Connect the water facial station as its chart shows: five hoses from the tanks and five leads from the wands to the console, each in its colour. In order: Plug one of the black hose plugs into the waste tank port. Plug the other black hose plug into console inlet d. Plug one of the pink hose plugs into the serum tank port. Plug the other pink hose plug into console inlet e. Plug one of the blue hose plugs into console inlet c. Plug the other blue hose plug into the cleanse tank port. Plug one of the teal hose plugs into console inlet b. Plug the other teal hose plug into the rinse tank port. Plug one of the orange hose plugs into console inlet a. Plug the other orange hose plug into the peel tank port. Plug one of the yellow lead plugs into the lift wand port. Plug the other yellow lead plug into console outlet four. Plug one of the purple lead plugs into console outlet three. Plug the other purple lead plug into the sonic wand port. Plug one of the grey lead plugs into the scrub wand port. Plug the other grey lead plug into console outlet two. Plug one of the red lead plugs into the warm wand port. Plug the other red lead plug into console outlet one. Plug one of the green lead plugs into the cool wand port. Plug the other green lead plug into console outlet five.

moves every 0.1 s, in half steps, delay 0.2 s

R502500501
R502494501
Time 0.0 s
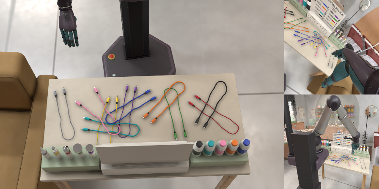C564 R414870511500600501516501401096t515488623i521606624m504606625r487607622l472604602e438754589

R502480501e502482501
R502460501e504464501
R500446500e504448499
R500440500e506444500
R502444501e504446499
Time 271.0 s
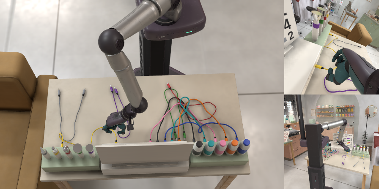C564 R461925408497596472401501514012t518528606i518567608m506543574r490540566l479539560e467798452

R502486554499570502500e492510504
R502486554499570502500e487512508
R501486551497570501500
R500488553499568502500
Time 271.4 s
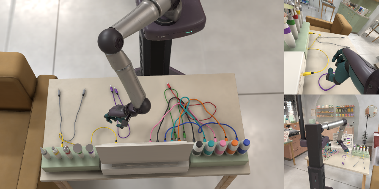C564 R461922417485595474414501552012t518528606i518567608m506543574r490540566l479539560e466798452

R500490553499568502500
R501494551499568502500
R501496551499570502500
R499500551499570502500
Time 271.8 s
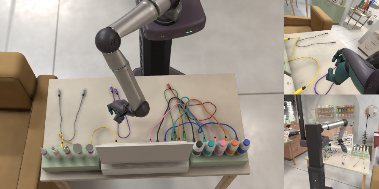C564 R461920426475595481442501582012t518528606i518567608m506543574r490540566l479539560e463800454

R501502551499568502500
R499506551499568502500
R499508551499568502500e465526534
R499510551499568502500e464528536
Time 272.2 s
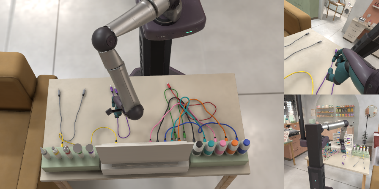C564 R460920435468595493480501598012t518528606i518567608m506543574r490540566l479539560e460802457

R501514551499568502500
R499516551501568503500
R499518551502568501500
R498520552502568501500
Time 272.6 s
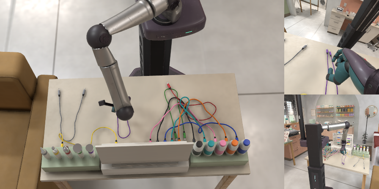C564 R460922444466594506520501598012t518528606i518567608m506543574r490540566l479539560e454806463

R498522552501568503500
R498524552501568503500
R499524551501568503500e460528566
R498526552502568501500e459532579
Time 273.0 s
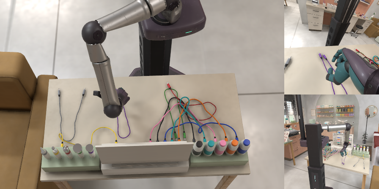C564 R460926453471594520558501582012t518528606i518567608m506543574r490540566l479539560e448811471

R499526551500568500500e461532586
R498524548500564500500
R497522544502558501500
R500520536502544501500
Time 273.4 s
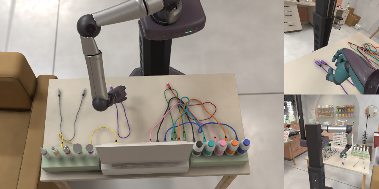C564 R459930462481593531585500552012t518528606i518567608m506543574r490540566l479539560e441816483

R500512525502532501500
hold
hold
hold
